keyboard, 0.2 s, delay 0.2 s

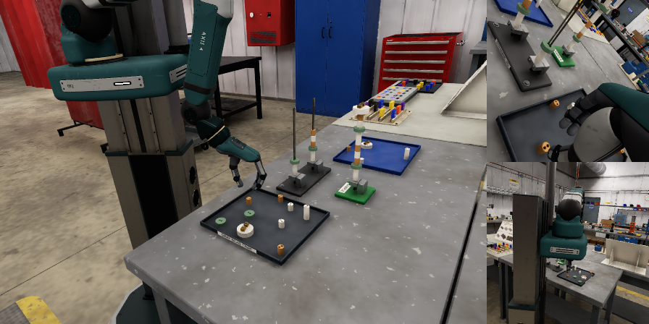R -20 403 744, 0 100 0, 97 0 -26, 27, tips 16 26 125, 21 68 125, 4 68 125. Base. Camera 473, -3 42 91, 100 8 0

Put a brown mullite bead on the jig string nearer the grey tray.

> f13 x4 thumb -1 2 0 index 0 -1 0 middle 0 -1 0
